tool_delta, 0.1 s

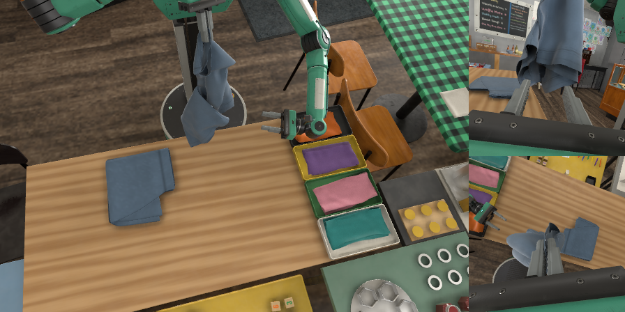R -50 632 625, 11 88 -45, -75 -22 -62, 4. L 154 1071 632, -99 -14 7, 7 0 100, 50. Base. Camera 1293, 3 91 41, 100 -3 0

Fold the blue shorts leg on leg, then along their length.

R500501500501499500498 B500500500
